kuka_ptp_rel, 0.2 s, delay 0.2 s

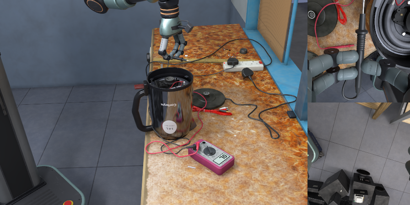R joints 48 8 73 21 -111 29, 651 -245 347, 16 23 -96, 90 -43 5, 126, tips 0 -75 146, 12 74 147, -12 74 147. L joints 22 36 82 35 -103 91, 516 471 224, 4 0 -100, 10 -100 0, 2, tips 0 11 129, 12 -9 130, -12 -8 130. Torso joints 829. Camera 1245 -283 704, -63 57 -53, 69 72 -6

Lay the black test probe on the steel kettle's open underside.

R: PTP_REL {A1 -0.02, A2 -0.01, A3 0.06, A4 0.00, A5 -0.03, A6 0.02}
L: PTP_REL {A1 3.81, A2 -4.94, A3 -2.44, A4 -5.06, A5 -2.53, A6 2.04}
L: GRIP(0.0)
